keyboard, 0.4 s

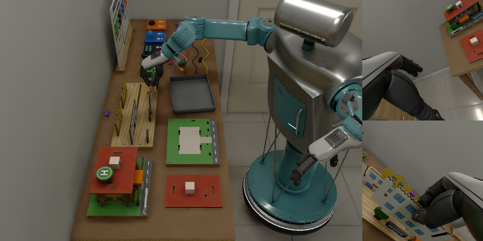R -117 804 1025, -9 100 0, -100 -9 1, 1, tips 15 37 124, 21 53 125, 5 52 126. L 327 689 525, 0 100 0, 92 0 39, 96, tips 15 12 123, 21 -106 124, 4 -106 125. Base. Camera 981, 0 70 71, 100 1 0

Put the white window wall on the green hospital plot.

R> d50 f7 s72 x1
